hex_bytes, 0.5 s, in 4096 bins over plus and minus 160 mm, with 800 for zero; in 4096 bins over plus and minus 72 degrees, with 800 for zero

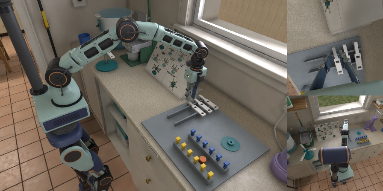R 260 707 862, 0 100 0, 86 0 52, 30. Base. Camera 793, 0 63 78, 100 0 0

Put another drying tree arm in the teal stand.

80E7EC9288077F4800C84800800800
